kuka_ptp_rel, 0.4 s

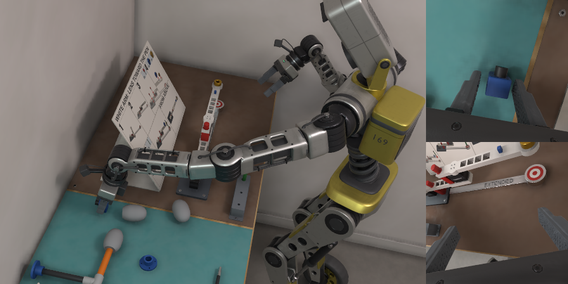R joints 25 21 -24 136 -132 96 -155, 383 -46 1009, 40 60 -69, 60 -74 -29, 108. L joints 70 54 -70 31 81 -67 1, 529 613 877, 23 11 -97, 43 -90 0, 44. Torso joints 427. Base. Camera -270 1448 2219, 35 -64 -68, -82 -56 10

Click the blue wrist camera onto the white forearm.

L: PTP_REL {A1 -0.24, A2 -0.30, A3 0.12, A4 -0.51, A5 0.06, A6 0.22, A7 -0.27}
L: GRIP(40.9)
